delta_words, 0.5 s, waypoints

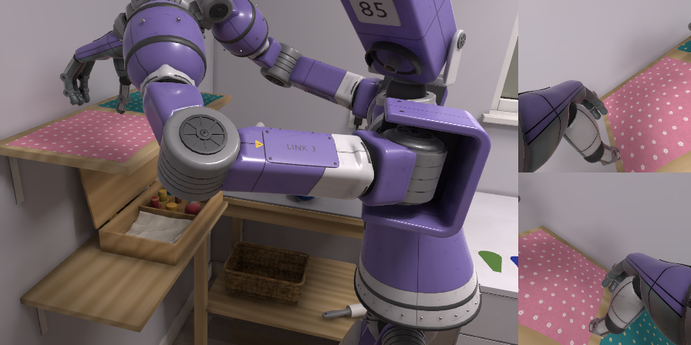R -224 204 972, -13 99 3, -96 -14 25, 58, tips 15 11 124, 21 83 125, 4 83 125, -12 84 121. L -276 204 764, -13 99 3, 96 14 -24, 58, tips 15 -10 124, 21 -83 125, 4 -83 125, -13 -84 121. Base. Camera 676, 2 40 92, 100 -6 0

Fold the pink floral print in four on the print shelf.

R left 64 down 54 away 21 tipnear 1 ccw 2 tipright 6 close 1t500500500i500500500m500500500r500500500 L left 59 down 56 away 19 tipnear 1 ccw 1 tipright 6t500500500i500500500m500500500 B500500500
